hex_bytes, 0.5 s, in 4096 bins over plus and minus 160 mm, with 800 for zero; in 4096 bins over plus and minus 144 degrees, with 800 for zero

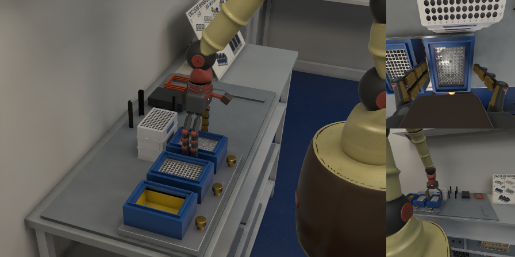R 37 803 1196, 0 100 0, 33 0 94, 121. Base. Camera 1752, 2 53 85, 100 -3 0

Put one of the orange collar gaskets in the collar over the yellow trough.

901A4447C7FE801801405800800800
